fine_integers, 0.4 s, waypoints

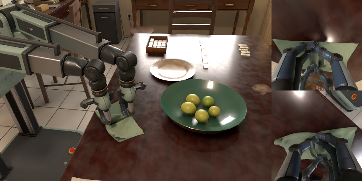R 577 -171 17, 5 3 -100, -59 81 0, 0, tips 0 -6 144, 12 7 141, -12 5 147. L 649 -118 17, -5 -3 -100, 59 -81 0, 0, tips 0 1 144, 12 -13 142, -12 -6 147. Camera 837 -791 629, -17 80 -58, 98 18 -5
57690,-17143,1667,-9567,29261,243,0,0,-580,14434,1151,748,14113,-1151,480,14681,64861,-11782,1735,29681,9684,-884,0,0,143,14367,1151,-1271,14191,-1152,-612,14720

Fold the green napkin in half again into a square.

58551,-18282,4330,-9502,28995,-400,0,0,1849,12907,1152,224,13957,-1151,-1932,13388,65791,-12853,4308,29161,9626,-708,0,0,-2055,12836,1151,-540,13935,-1151,1987,13429
